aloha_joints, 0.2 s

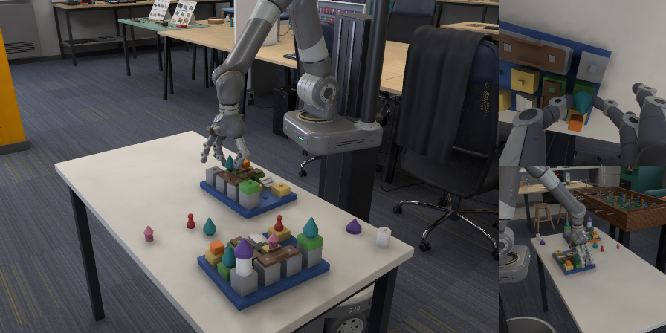R joints -8 12 9 129 -15 46 69, 439 115 80, 0 0 -100, 47 -88 0, 30, tips 0 -28 176, 30 96 176, 0 26 178, -30 95 176. Torso joints 630. Base. Camera 854 1399 684, -32 -85 -42, -94 35 0
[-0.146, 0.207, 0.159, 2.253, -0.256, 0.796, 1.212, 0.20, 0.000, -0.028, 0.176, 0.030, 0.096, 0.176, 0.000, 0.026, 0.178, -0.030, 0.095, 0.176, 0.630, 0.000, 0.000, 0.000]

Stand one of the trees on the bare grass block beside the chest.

[-0.157, 0.210, 0.149, 2.253, -0.253, 0.793, 1.273, 0.10, 0.000, -0.017, 0.173, 0.030, 0.095, 0.176, 0.000, 0.009, 0.172, -0.030, 0.094, 0.176, 0.630, 0.000, 0.000, 0.000]
